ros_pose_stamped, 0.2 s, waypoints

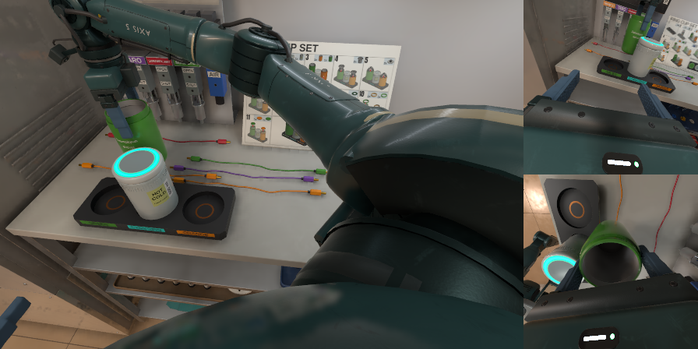R 603 -205 191, -1 0 -100, 77 -64 -1, 92. L 434 129 128, 66 -73 -18, -74 -67 0, 105. Base. Head -48 46. Camera 84 -60 484, 47 -52 -72, -74 -67 0
right_pose: {position: {x: 0.6034, y: -0.2047, z: 0.1910}, orientation: {x: -0.904, y: -0.426, z: 0.004, w: 0.001}}
right_gripper: {position: 0.0923}
left_pose: {position: {x: 0.4336, y: 0.1288, z: 0.1278}, orientation: {x: 0.701, y: -0.310, z: 0.586, w: 0.261}}
left_gripper: {position: 0.1051}
base: {forward: 0.0000, left: 0.0000, turn_left: 0.000}
head: {pan: -0.832, tilt: 0.798}

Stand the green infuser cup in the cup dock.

right_pose: {position: {x: 0.6156, y: -0.1463, z: 0.1795}, orientation: {x: -0.904, y: -0.428, z: 0.000, w: 0.000}}
right_gripper: {position: 0.0833}
left_pose: {position: {x: 0.4335, y: 0.1287, z: 0.1279}, orientation: {x: 0.701, y: -0.310, z: 0.586, w: 0.262}}
base: {forward: -0.0001, left: 0.0000, turn_left: 0.000}
head: {pan: -0.831, tilt: 0.798}
